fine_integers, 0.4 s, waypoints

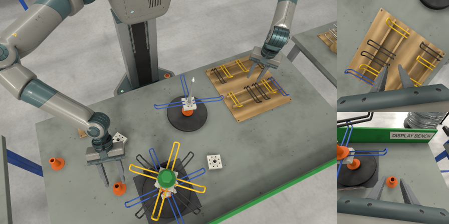R 749 -383 80, 53 -11 -84, -21 -98 0, 52. L 534 407 73, -1 -1 -100, -76 -65 1, 38. Base. Camera 975 -266 944, -43 20 -88, 40 92 1
74906,-38340,8040,29419,-3105,8703,5198,53427,40734,7308,28458,-13010,-70,3796,0,0,0

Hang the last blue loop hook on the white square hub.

74901,-38352,8037,29423,-3108,8697,5198,58034,50164,5658,31296,-2732,-7,3795,1,5,-2
